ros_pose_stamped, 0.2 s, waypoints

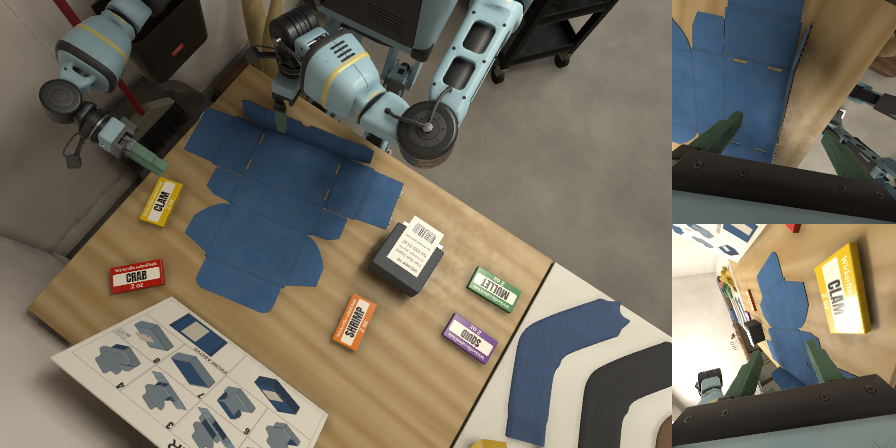R 579 -205 916, 0 87 -50, 0 -50 -87, 61. L 312 -36 911, 16 2 -99, -98 -10 -16, 110. Base. Camera 741 265 1766, -27 -10 -96, -48 88 4
right_pose: {position: {x: 0.5789, y: -0.2053, z: 0.9159}, orientation: {x: -0.865, y: 0.002, z: -0.001, w: 0.501}}
right_gripper: {position: 0.0606}
left_pose: {position: {x: 0.3116, y: -0.0358, z: 0.9107}, orientation: {x: -0.739, y: 0.669, z: -0.053, w: 0.061}}
left_gripper: {position: 0.1100}
base: {forward: 0.0000, left: 0.0000, turn_left: 0.000}

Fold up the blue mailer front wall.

right_pose: {position: {x: 0.5781, y: -0.2054, z: 0.9163}, orientation: {x: -0.865, y: 0.002, z: -0.001, w: 0.501}}
left_pose: {position: {x: 0.3112, y: -0.0356, z: 0.9109}, orientation: {x: -0.739, y: 0.669, z: -0.053, w: 0.061}}
base: {forward: -0.0002, left: 0.0000, turn_left: 0.000}
